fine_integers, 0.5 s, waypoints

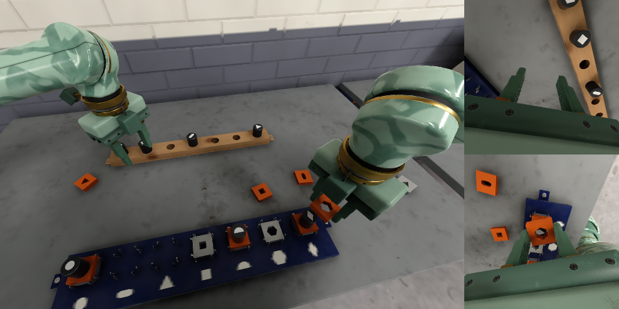R 333 -176 115, 1 0 -100, -83 -56 -1, 39. L 471 223 115, 0 -1 -100, 88 -47 0, 52. Base. Head 0 49. Camera 173 0 441, 66 0 -75, 0 -100 0
33346,-17645,11476,-27760,14685,-196,3904,47074,22325,11455,26879,16086,-130,5237,0,0,0,13,8514

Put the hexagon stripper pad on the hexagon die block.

32017,-9805,8446,-24770,19138,-51,3055,52703,30324,9667,25629,18021,-70,5237,2,24,-1,39,8507
